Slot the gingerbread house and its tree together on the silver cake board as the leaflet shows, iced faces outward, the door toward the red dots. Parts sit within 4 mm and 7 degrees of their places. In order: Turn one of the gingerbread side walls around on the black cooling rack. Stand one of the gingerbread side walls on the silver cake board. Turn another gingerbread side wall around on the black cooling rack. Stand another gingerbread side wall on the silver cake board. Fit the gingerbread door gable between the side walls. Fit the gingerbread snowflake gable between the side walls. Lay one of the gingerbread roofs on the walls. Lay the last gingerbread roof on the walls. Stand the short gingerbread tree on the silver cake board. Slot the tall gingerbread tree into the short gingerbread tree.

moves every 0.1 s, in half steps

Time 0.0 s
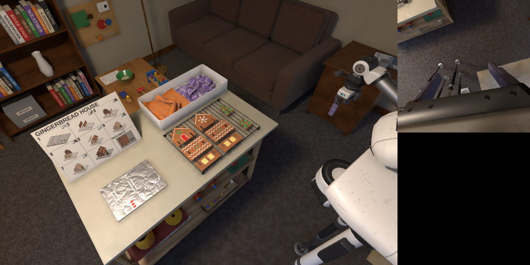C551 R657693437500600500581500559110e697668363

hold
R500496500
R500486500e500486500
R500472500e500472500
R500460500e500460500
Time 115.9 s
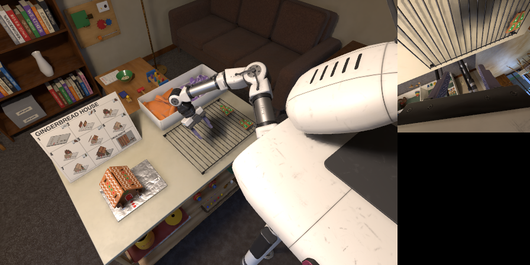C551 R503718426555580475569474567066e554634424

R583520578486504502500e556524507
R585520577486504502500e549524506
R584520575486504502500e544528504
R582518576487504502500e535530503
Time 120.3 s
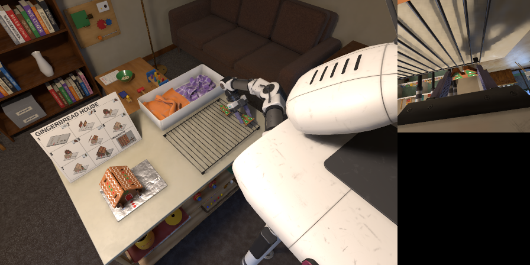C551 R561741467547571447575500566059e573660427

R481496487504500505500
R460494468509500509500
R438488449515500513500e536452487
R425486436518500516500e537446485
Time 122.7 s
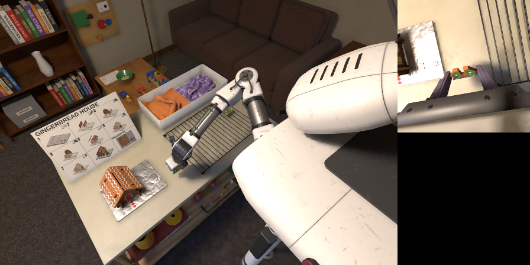C551 R464734389476593529576500565059e541642425

R399506441535500532500e352540468
R400508448535500532500e355542456
R407514462531500527500e375542451
R416524478525502521500e401542454
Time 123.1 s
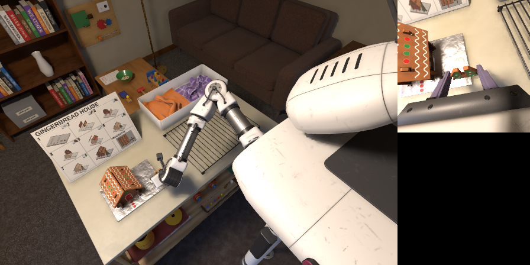C551 R444735379458577549576500564059e513650418

R437530497
R459530506506500504500
R480518509
hold
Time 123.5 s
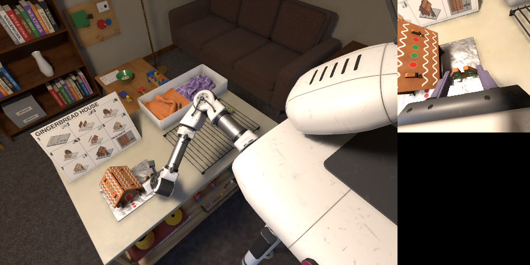C551 R435741379455571554577500564059e504656413

hold
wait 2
R500502500
R499508498498500501500
R501512497
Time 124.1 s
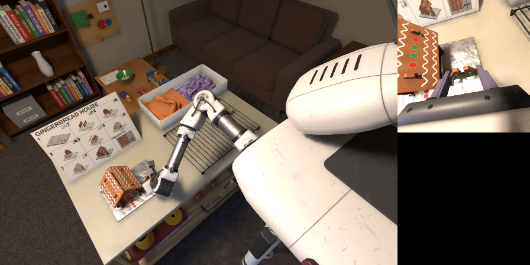C551 R434741379455571554577500564059e504656413

R502514499
R500512500
R500510500
R499508498
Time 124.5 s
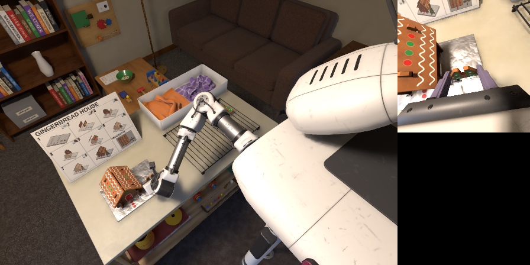C551 R435744379455571554577501564059e504658413

R499510498
R499510498e494500496
R500510500
hold
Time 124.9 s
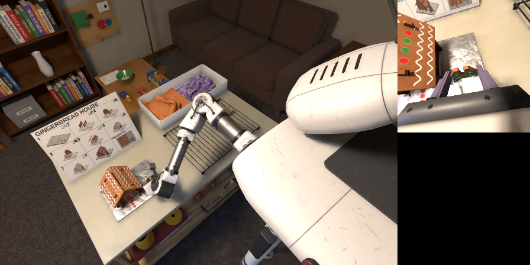C551 R434745378455571554577500564059e503658413

R500500500
R500498500
hold
hold
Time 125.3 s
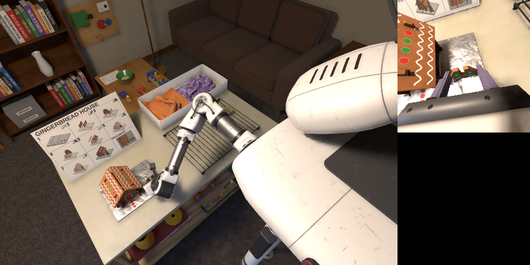C551 R434745378455571554577500564059e503658413

R500498500
hold
R500500500500500500505
R500498500
hold
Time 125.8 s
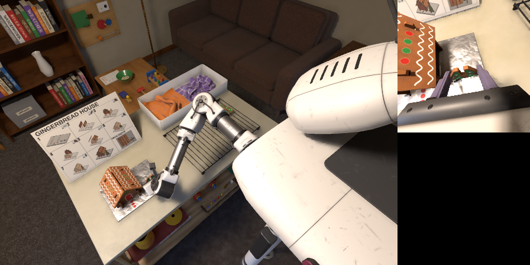C551 R434745378455571554577501564060e503658413

hold
hold
hold
R511482486
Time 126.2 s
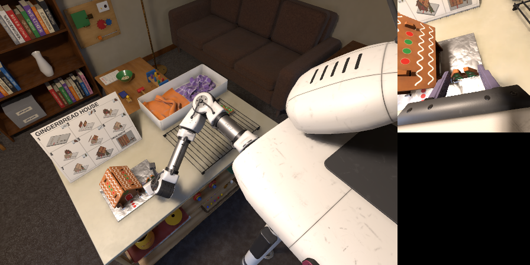C551 R435745378455571554577501564064e503658413

R521462475
R529430473500502500500e506460499
R532412483500506500500e514446502
R537416503497518499500e520452506
